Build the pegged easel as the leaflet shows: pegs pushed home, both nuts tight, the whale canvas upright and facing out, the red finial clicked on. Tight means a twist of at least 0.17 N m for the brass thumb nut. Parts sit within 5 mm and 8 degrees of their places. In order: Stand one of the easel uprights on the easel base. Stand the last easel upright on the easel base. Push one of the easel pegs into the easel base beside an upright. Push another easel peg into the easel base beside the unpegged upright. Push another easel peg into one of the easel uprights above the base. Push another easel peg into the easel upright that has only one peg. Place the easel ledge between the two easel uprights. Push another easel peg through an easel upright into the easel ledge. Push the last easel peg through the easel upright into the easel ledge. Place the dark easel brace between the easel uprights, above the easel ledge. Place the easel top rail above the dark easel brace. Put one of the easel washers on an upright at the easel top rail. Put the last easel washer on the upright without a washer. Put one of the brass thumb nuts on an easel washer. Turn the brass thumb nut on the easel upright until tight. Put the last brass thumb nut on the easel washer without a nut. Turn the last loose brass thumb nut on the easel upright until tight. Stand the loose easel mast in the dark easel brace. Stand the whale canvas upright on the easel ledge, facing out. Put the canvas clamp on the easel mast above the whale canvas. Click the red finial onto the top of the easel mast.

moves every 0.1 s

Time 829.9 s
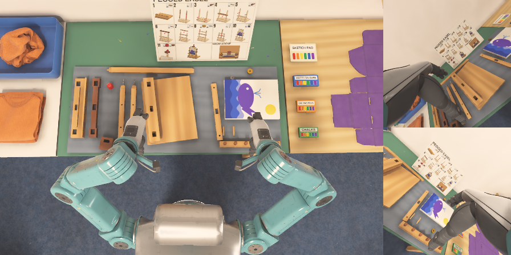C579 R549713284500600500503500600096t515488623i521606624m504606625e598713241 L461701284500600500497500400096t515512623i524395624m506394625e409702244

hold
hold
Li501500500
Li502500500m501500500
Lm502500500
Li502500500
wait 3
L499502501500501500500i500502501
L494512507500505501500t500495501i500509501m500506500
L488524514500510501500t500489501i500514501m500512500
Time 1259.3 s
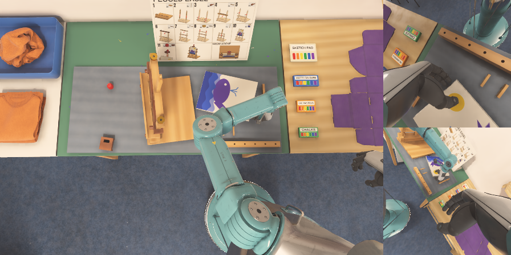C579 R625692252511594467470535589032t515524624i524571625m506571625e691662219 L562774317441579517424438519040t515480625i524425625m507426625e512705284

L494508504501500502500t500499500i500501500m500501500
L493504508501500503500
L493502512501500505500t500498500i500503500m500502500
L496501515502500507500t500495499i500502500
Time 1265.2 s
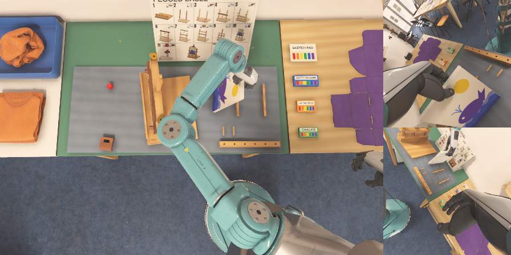C579 R625692252511594467470535589032t515524624i524571625m506571625e691662219 L542729336487599510403485521013t516459624i523430625m506433625e489684281

L489494502499499492500
L496498500
hold
hold
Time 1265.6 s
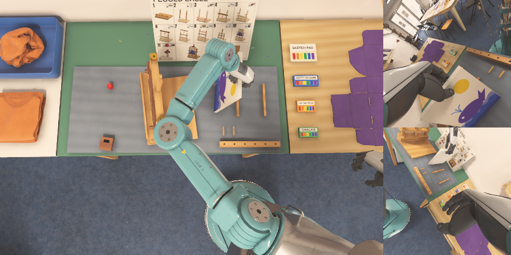C579 R625692252511594467470535589032t515524624i524571625m506571625e691662219 L541728336492599509402490520013t516459623i523430625m506432625e486683280

hold
L498501498499497502500t499496499i500502500m500502499
L496502497497493504500t500501500i500501500m500501500
L496503496496491505500i500499500m500499500
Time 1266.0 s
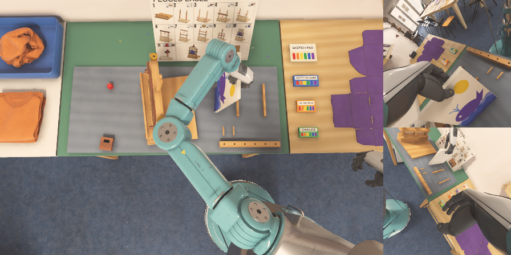C579 R625692252511594467470535589032t515524624i524571625m506571625e691662219 L539729336488599506402487514014t515460624i523430625m506432625e486683279

L496503496497492505500t500501500i500498500m500498500
L495503496497493506500t500502500i500497500m500497500
L493503495498494506500t500503500i500496500m500497500
L493503495499497507500t500511500i500495500m500495500
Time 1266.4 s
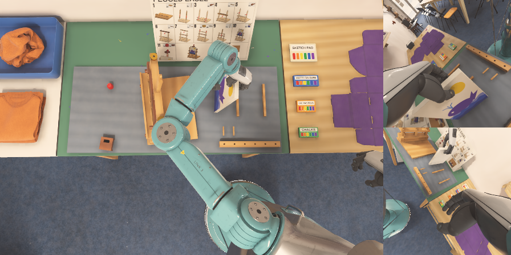C579 R625692252511594467470535589032t515524624i524571625m506571625e691662219 L537730333479598501402479505020t515462624i523427625m506429625e485682279

L492503495500499506500t500513501
L495501497500500504500t500512501i500499501
Li500502501
Lt500504500i500504500
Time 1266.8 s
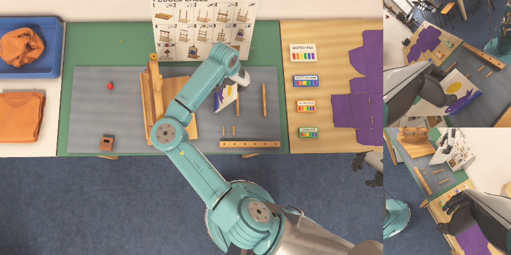C579 R625692252511594467470535589032t515524624i524571625m506571625e691662219 L535730332474597501404474505035t515475625i523425626m506425625e484681278

L500500500i500504500
Li500504500m500501500
Lm500502500
Lm500504500
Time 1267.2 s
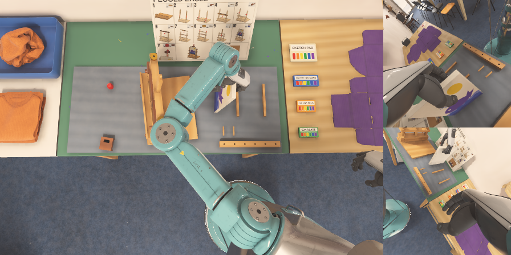C579 R625692252511594467470535589032t515524624i524571625m506571625e691662219 L535730332474597501403474505034t515477624i523429626m506426625e484681278

hold
Lt500495500i500506500m500504500
Lm500505500
Li500507500m500505500
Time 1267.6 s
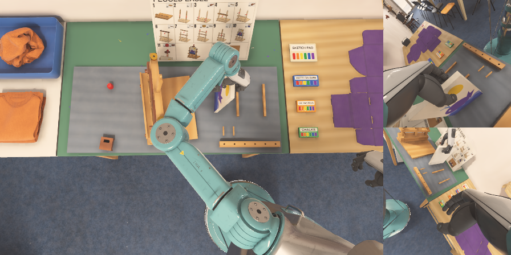C579 R625692252511594467470535589032t515524624i524571625m506571625e691662219 L535730332474597501403474505025t515473624i523434626m506432625e484681278

Lt500496500i500507500m501505500
Lt500496500i500507500m501505500
Lt500496500i500507499m500505500
Lt500496500i500507499m500505500
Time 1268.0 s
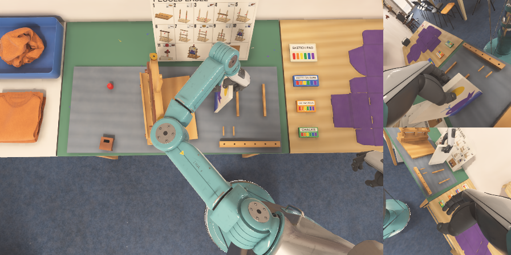C579 R625692252511594467470535589032t515524624i524571625m506571625e691662219 L535730332474597501403474505016t515470625i524441626m507437625e484681278

Lt500501500i500502499m500505500
Lm500505500
Lm500505500
Lm500506500
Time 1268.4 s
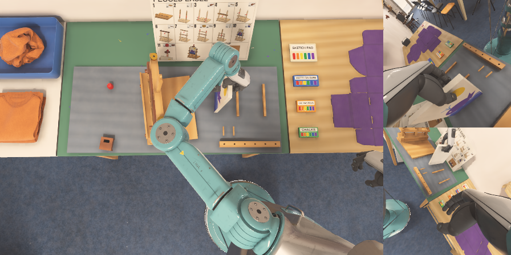C579 R625692252511594467470535589032t515524624i524571625m506571625e691662219 L535730332474597501403474505015t515472625i524442625m507443626e484681278

Lt501487497i499505499m499504498
Lt502474492i498510497m499509495
L500499500t504464485i497515494m499513491
L502489500t504467486m499515491
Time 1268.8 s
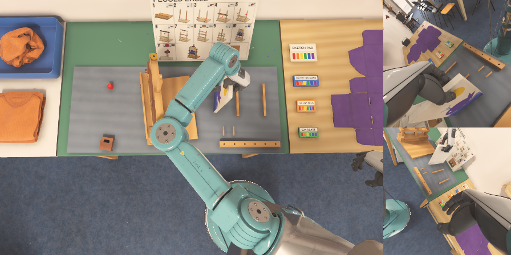C579 R625692252511594467470535589032t515524624i524571625m506571625e691662219 L535730332474597501404474505010t515468624i523443625m508443626e484681278

L505475499t504467486i497517493m498516491
L513462495500500499500t504468486m497517491
L521456489501501497500
L523454483501503493500e499488502
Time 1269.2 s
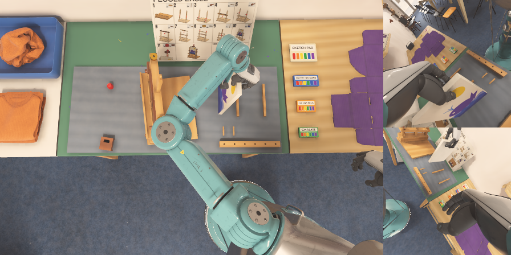C579 R625692252511594467470535589032t515524624i524571625m506571625e691662219 L541714329478597502403477506010t515469625i524443625m502444625e485679280

L521454479500505490500
L518454475500505490500
L517455472500505491500
L515455471500506492500
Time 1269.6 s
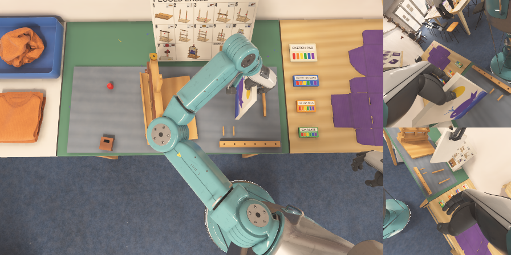C579 R625692252511594467470535589032t515524624i524571625m506571625e691662219 L549695319491600504401491513010t516469625i524443626m501444625e484674279

L513456470500506493500t502467486i496517492
L512457468500506495500
L511457467500506497500
L511457466500506498500
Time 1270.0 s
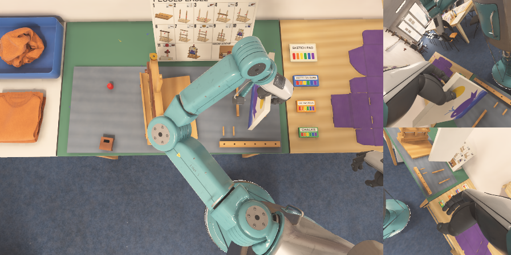C579 R625692252511594467470535589032t515524624i524571625m506571625e691662219 L554677305498600505402497522010t516469625i523443625m501445625e485671281

L510457466500506499500
L509458465499506501500t501467486
L509458465499506503500e522478516
L508459464500506504500e519469512
